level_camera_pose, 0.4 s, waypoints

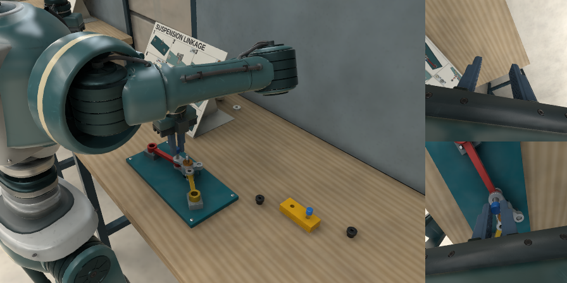R -102 594 786, 0 100 0, 80 0 60, 14. L -432 409 1011, 0 100 0, -100 0 4, 46. Base. Camera 687, 0 59 81, 100 1 0
R474649447500600500580500560014 L392602503500600500400500504046 B500500500

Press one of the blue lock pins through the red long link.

R474650447500600500580500559000
